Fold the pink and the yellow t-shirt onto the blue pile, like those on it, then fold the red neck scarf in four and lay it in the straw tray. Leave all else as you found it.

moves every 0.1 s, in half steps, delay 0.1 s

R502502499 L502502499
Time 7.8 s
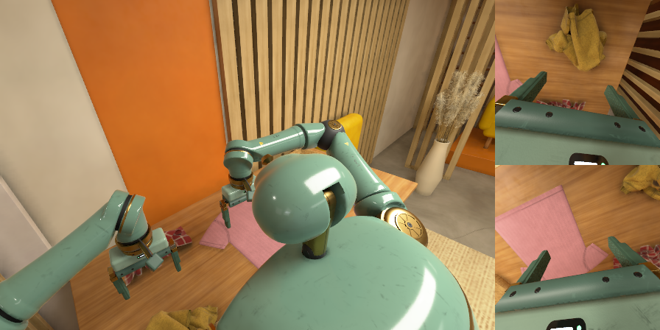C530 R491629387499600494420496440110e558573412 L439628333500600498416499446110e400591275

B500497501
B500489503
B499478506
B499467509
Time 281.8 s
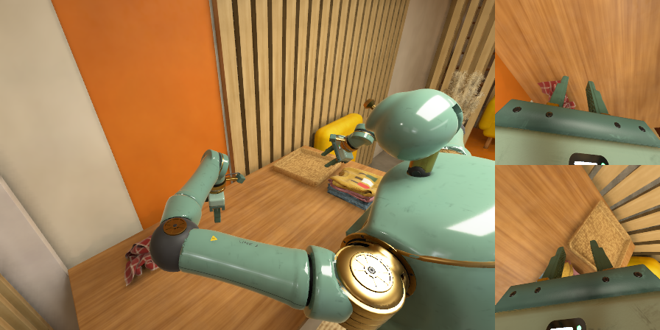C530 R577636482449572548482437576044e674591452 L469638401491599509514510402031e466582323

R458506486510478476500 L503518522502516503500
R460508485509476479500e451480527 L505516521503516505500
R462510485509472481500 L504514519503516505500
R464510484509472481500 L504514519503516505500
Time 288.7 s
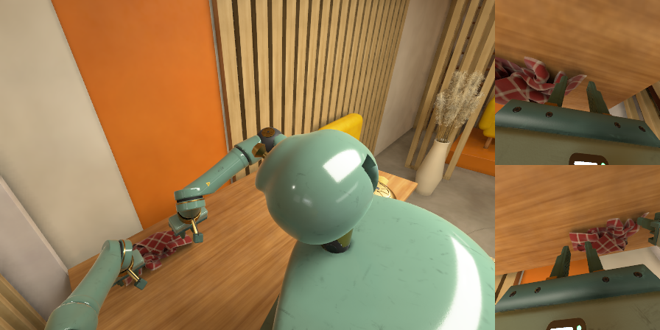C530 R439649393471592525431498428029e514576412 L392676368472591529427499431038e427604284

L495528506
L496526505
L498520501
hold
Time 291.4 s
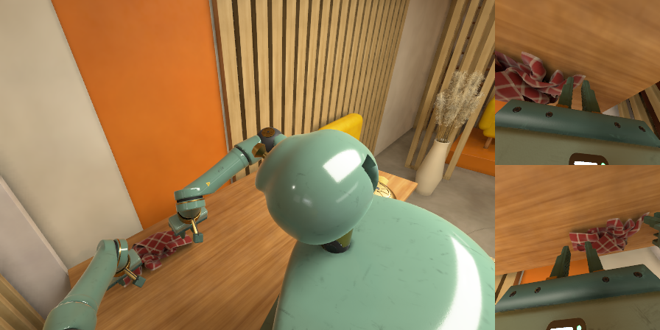C530 R439649393471592525431498428029e514576412 L391674366475593526434503425017e428603285

L494488502495484489500
L497496500497490492500
hold
hold
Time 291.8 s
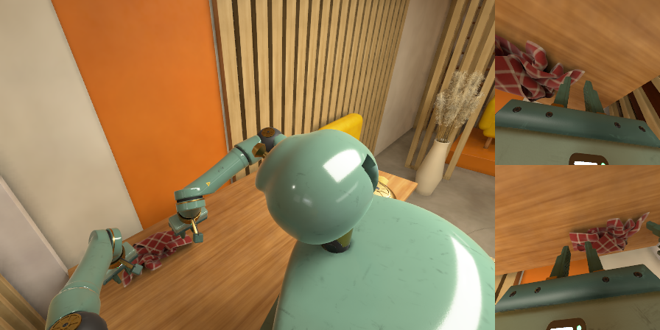C530 R439649393471592525431498428029e514576412 L391670366481596520442505418026e430601290

hold
L503514510502508506505
L505518521505516514509
L503522522507520517500
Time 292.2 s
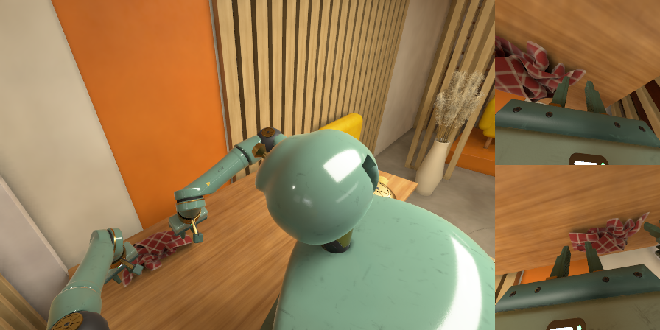C530 R439649393471592525431498428029e514576412 L391671369477595523437504422035e430602290

L497526520508518514500
L492532516505512511500
L490536514502506506500
L491538511501504504500
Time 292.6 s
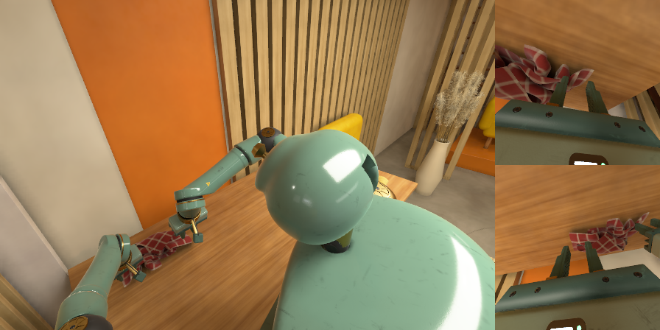C530 R439649393471592525431498428029e514576412 L389676372472592528430501428035e431605291

L490534507502504503500
L492528503
L494522502500500500503
L497518500500500500497
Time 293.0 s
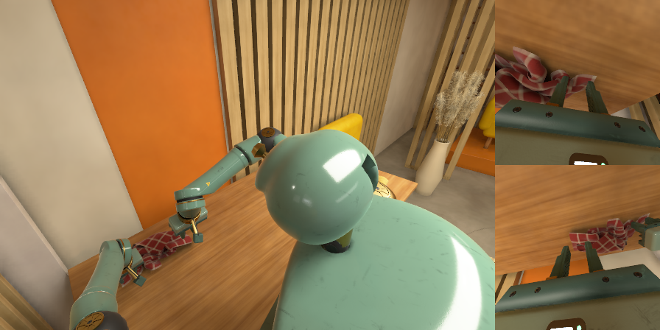C530 R439649393471592525431498428029e514576412 L387681373472591529429500430035e434609294

L497514500
L498514497
L499514498
hold
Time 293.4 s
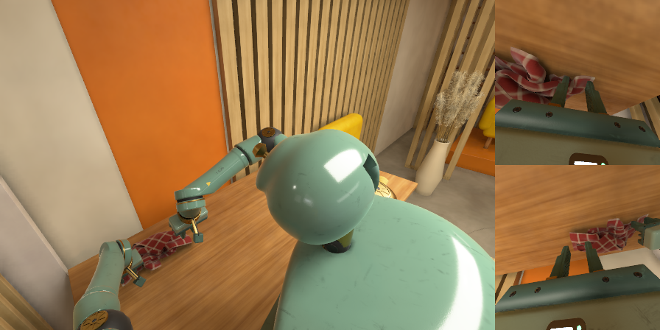C530 R440649393471592525431498428029e514576412 L387681374472591530429500430031e434610295

hold
L500514497500500500505
hold
L499514498500500500497
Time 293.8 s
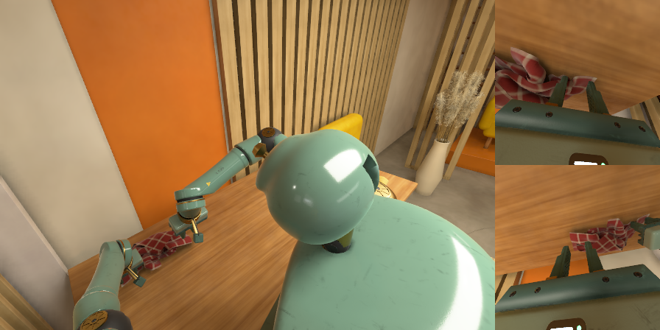C530 R440649393471592525431498428029e514576412 L387681374471591530428500430036e434610295

hold
hold
L502514499499500498493
L503514500499500498490
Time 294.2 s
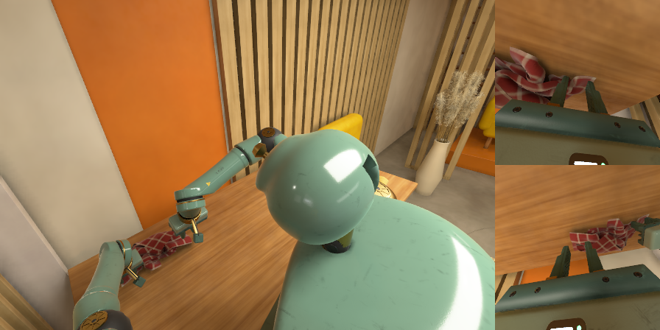C530 R439649393471592525431498428029e514576412 L387681373471591529428500430026e434610295

L504514502500500500495
L505514504500500500492
L505514504
L504512502500500497494
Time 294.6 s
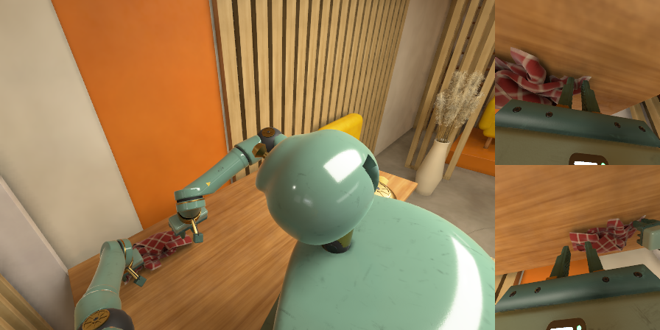C530 R439649393471592525431498428029e514576412 L387681374471591529428499430016e435610296

L506512501
L507514503500500500497
hold
L506514501500500500495
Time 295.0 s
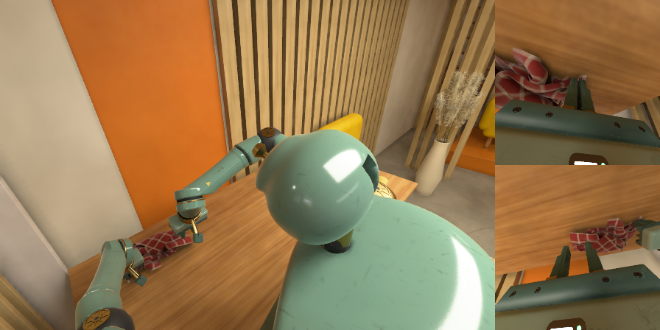C530 R439649393471592525431498428029e514576412 L388681374471591529428500430004e435610296

L504514502
L504512502
hold
hold
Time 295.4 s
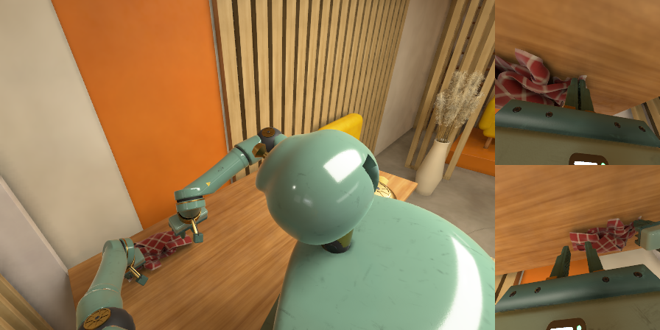C530 R439649393471592525431498428029e514576412 L388681375471591529428500430002e435610296

L503512500
hold
R500510500500500500497 L502512499500498497500
R493514497500500500507 L499502491507494490500
R487520495 L494490485515488480500
R481524491 L489482478518486477500
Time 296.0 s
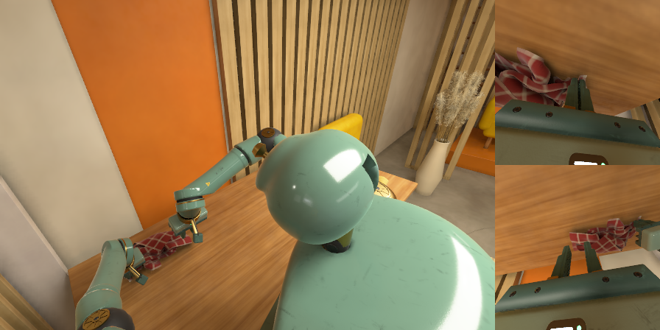C530 R439650393471592525431498428026e513576411 L388681374474591531430504429002e434610295

R480524489503500500497 L491484477518488477500
R479526491 L491488474515488477500
R474528491500500500500 L492494471513490476500
R469530490 L492496471514490478500
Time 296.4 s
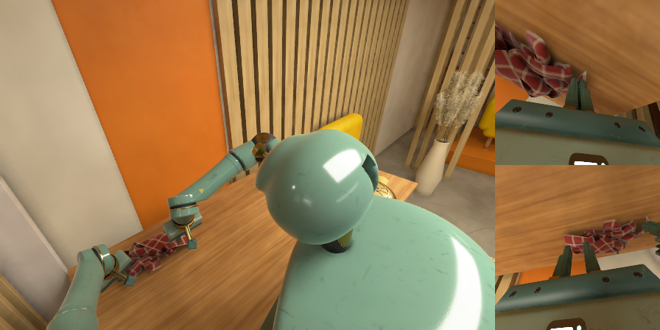C530 R433654391472592526431499428023e507580407 L386675369487590541442527423002e428609284

R466532490 L494498470514490475500
R466532490 L496502473513490476500e489496474
R463532489500500500503 L496504483510492486500e493496483
R462534488 L499504491504496492500e497500490
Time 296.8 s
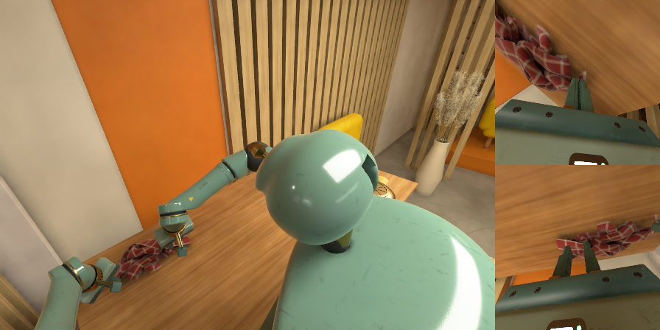C530 R425659389472592526431499428023e501585400 L385672364499587550453544423002e426609278

R462534488500498503496 L501506494502498496500e498500494
R459536487 L500508497502498496500
R456536487501500502500 L502508496
R455536485 L502508496
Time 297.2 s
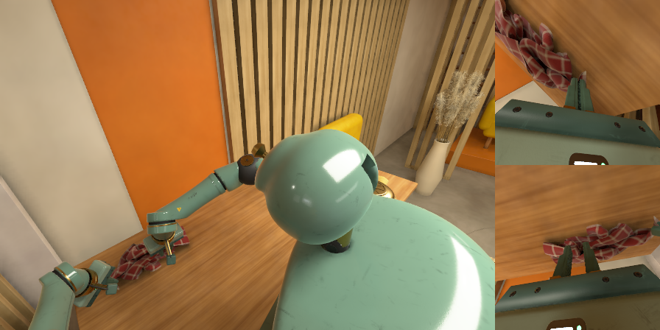C530 R418664387472592525431499428022e497590394 L385671363501586552456547423002e426609277

R458534486 L500506497502500499500
R474524491
R490512497
hold
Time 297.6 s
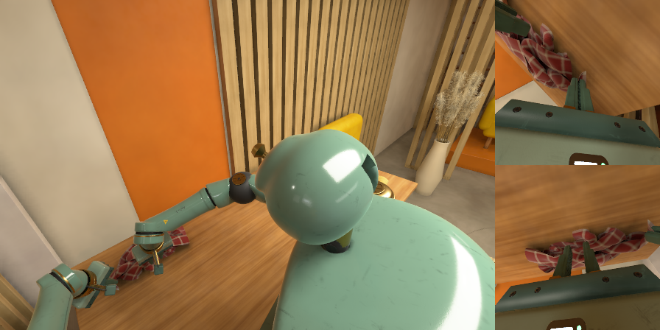C530 R409669384472592526431499428022e492597383 L385671362502585552457548423002e426610276

hold
hold
hold
R497522502499500498500
R495536506495500496500
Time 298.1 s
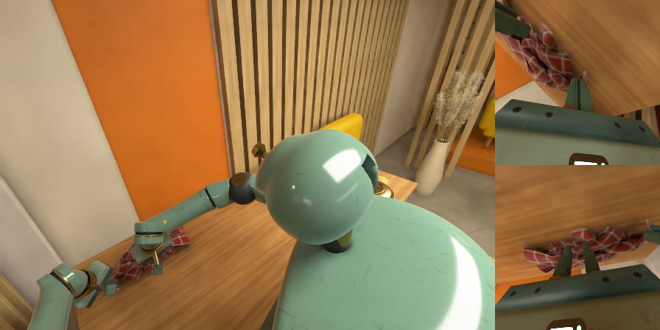C530 R409669384471592526431499428022e492598382 L385671363502585552457548423002e426610276

R493540505495500496500
R493536505496500498500
R495534503495500496500
R495532503
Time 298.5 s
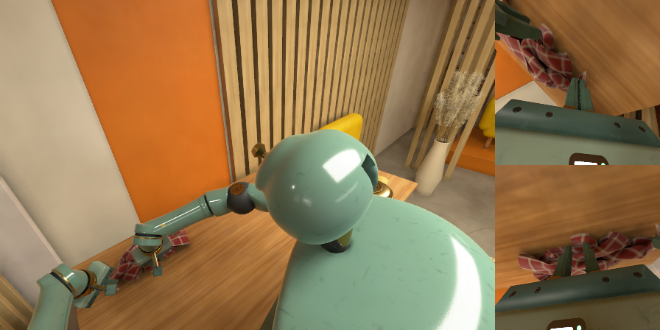C530 R407676385474594522431498428022e491605376 L385671363502585552457548423002e426610276

R495530503499500498500
R496528505
R497524502
R497520502
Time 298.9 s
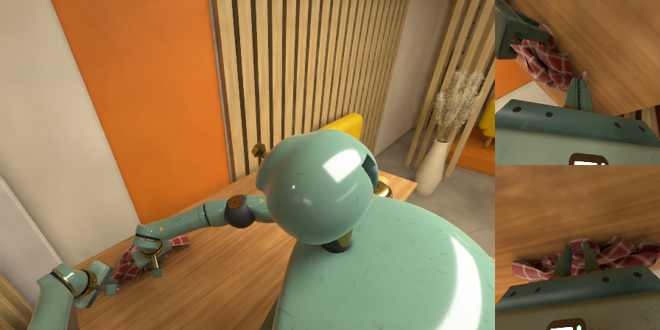C530 R406680386476595521431498428022e490609371 L385671363502585552457548423002e426610276

hold
hold
hold
R500510500500500500497
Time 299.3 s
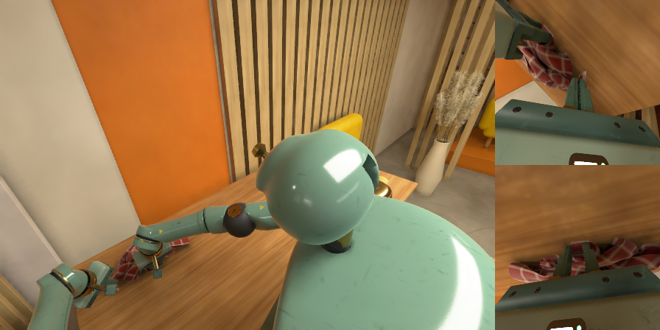C530 R406682386476595521431498428022e490611366 L385671363502585552457548423002e426610276

hold
Re500504486
hold
hold
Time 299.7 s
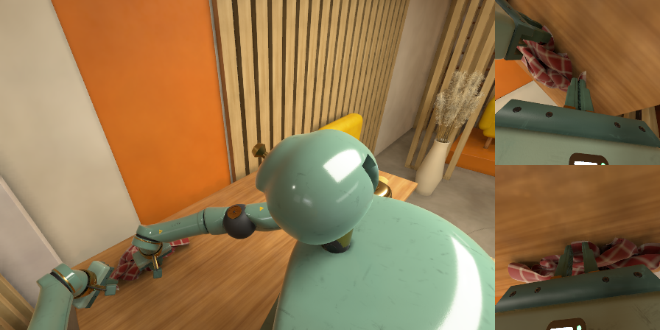C530 R406682386476595521431498428019e490611364 L385671363502585552457548423002e426610276

hold
R502510499500500500495
Re500498510
hold
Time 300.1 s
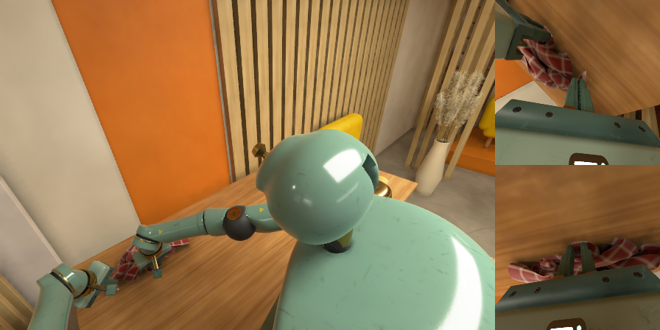C530 R406682386476595521431498428014e490611364 L385671362502585552457548423002e426610276

hold
hold
R502510499500500500497
hold
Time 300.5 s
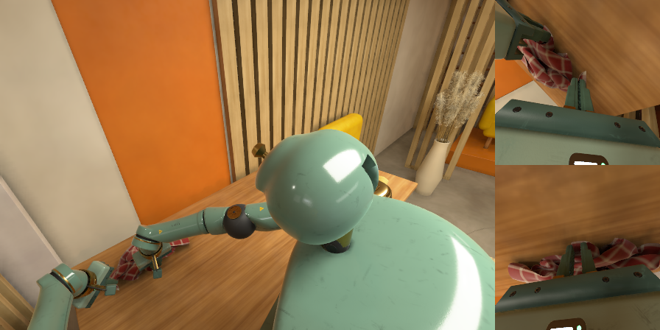C530 R406682386476595521431498428011e490611365 L385671362502585552457548423002e426610276

R500510500
hold
R502514496500500500497
R504514495e501506509
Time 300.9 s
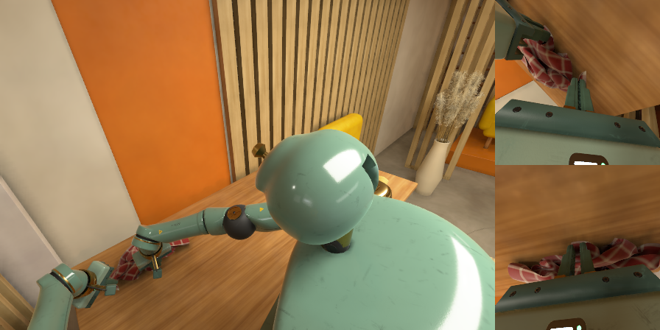C530 R406682386475595521431498428006e490611364 L385671362502585552457548423002e426610276

R502512499e504508512
Re503508508
hold
R501510502
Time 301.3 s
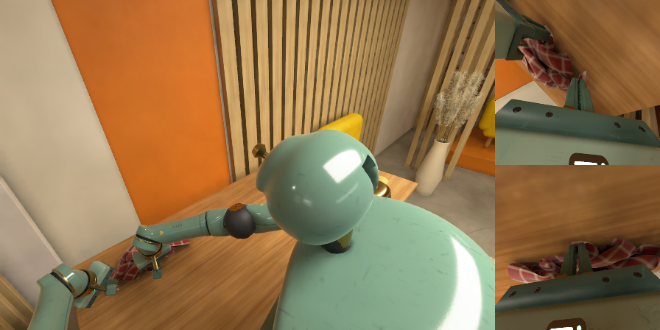C530 R406682386476595521431498428006e490612366 L385671362502585552457548423002e425610276

hold
R501510502500500500497
hold
R501510502501500502505
hold
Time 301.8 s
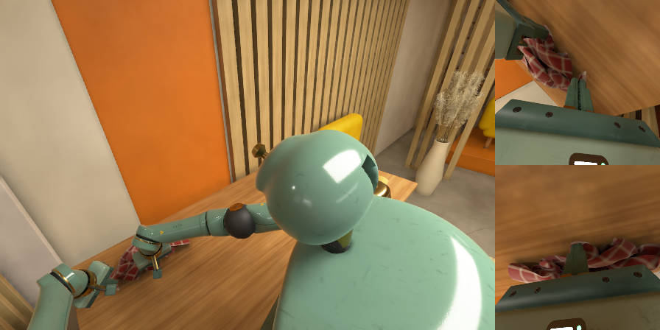C530 R406682386475595521431498428001e490612368 L385671362502585552457548423002e425610276

hold
hold
hold
hold
R502504499503500500504
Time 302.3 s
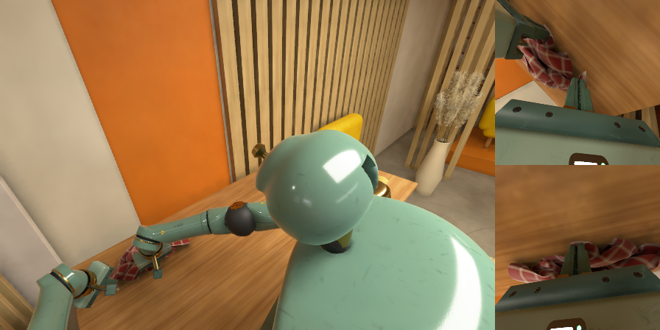C530 R406682386475595521431498428004e491613369 L385671362502585552457548423002e425610276

R505500497504500502505
R506500498505500504500
R504502499505500504508
R500504500506500505500e502492513
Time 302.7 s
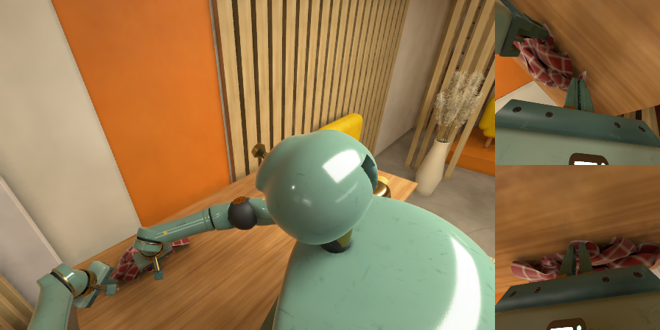C530 R406680386473593524431499428016e492613375 L385671363502585552457548423002e425610276

R500508500506500505509e501490512
R501508502506500505500
R498508501506500505500
R497510502
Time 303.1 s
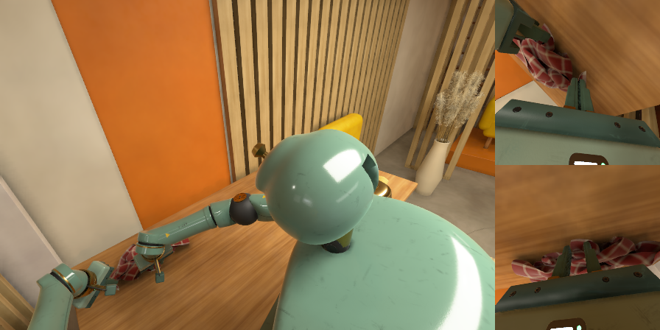C530 R406680386469590529431499428025e493612378 L385671363502585552457548423002e426610276

R498512501
R498514501
R498518501
R498522501
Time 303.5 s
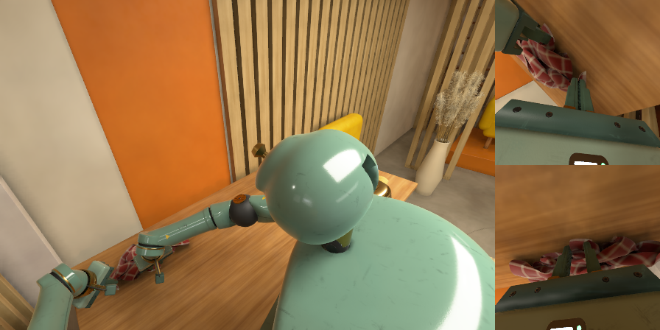C530 R405681387469590529431500428025e492613376 L385671363502585552457548423002e426610276

R500522503
R501522502
hold
hold
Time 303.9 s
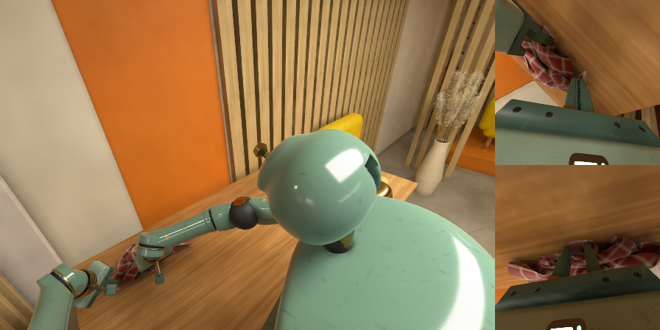C530 R405681387468590529431499428024e492613375 L385671362502585552457548424002e426610276

R502522503
hold
hold
R498524501498500501500
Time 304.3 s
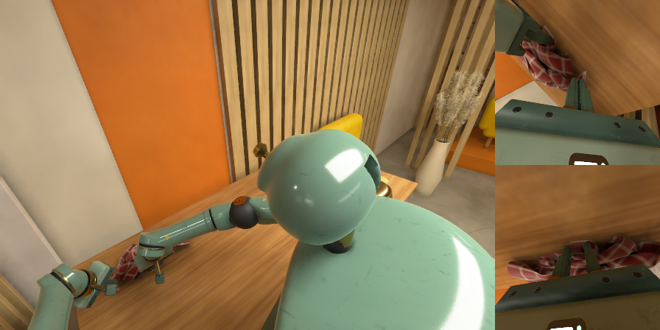C530 R405681387468590529431499427024e492613375 L385671362502585552457548424002e426610276

R494524499498500504500
R494526499497502502500
R497530500497500500497
R500530500499500498509
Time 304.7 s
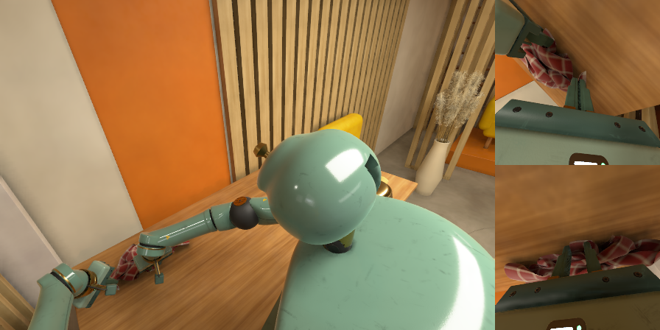C530 R404681387466590528431496428025e492613375 L385671362502585552457548424002e426610276

hold
hold
hold
hold
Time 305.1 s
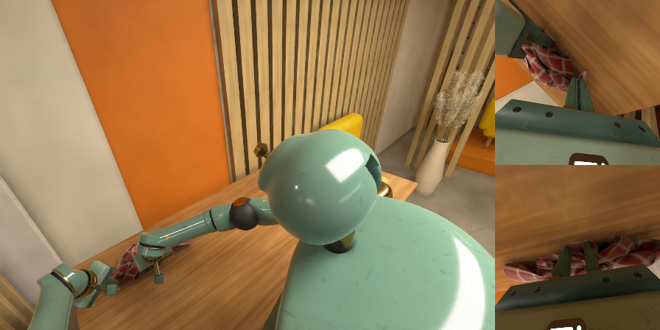C530 R403681387466590528431496428023e492613375 L385671362502585552457548424002e426610276

R502530499499500498496
hold
hold
hold
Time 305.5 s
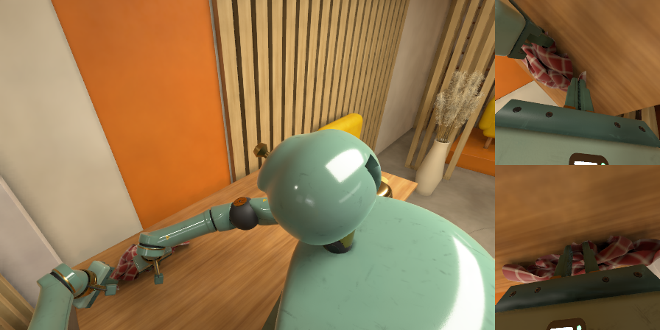C530 R403681387465590527431495428020e492614375 L385671362502585552457548424002e426610276

R504530499500500497495
hold
R504530499499500496496
hold
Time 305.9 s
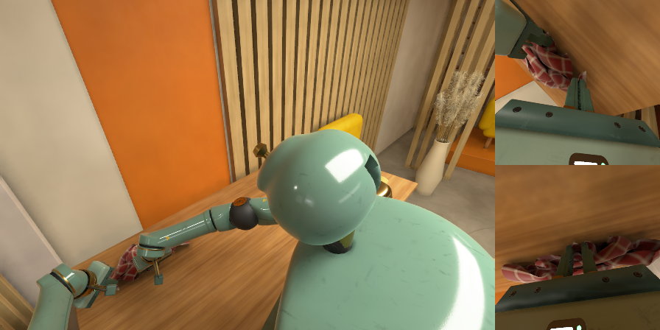C530 R403681386464589528431495427013e492614375 L385671362502585552457548423002e426610276

R506530501499500496497
R504530499
hold
hold
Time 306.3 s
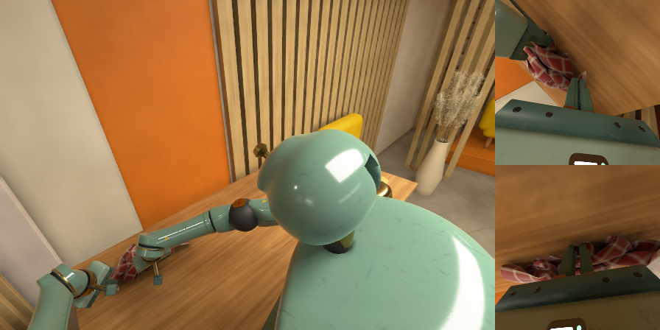C530 R402681386465589527431495427009e492614374 L385671362502585552457548424002e426610276

R506530501499502496497
hold
R504532502
hold
